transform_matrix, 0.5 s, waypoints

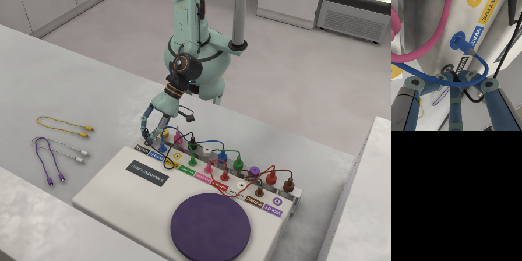R 659 239 150, 65 -19 -73, 71 -17 68, 11, tips 0 -15 145, 12 4 149, -12 4 149. Base. Camera 1342 798 1027, -62 -35 -70, -50 87 1
matrix: 0.259 0.711 0.653 0.659 0.966 -0.175 -0.193 0.239 -0.023 0.681 -0.732 0.150; gripper: 0.011; thumb: 0.000 -0.015 0.145; index: 0.012 0.004 0.149; middle: -0.012 0.004 0.149
base: 0.000 0.000 0.000

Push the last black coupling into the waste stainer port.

matrix: 0.259 0.711 0.653 0.659 0.966 -0.175 -0.193 0.239 -0.023 0.681 -0.732 0.147; gripper: 0.000; thumb: 0.000 -0.014 0.145; index: 0.003 0.002 0.145; middle: -0.002 0.002 0.145
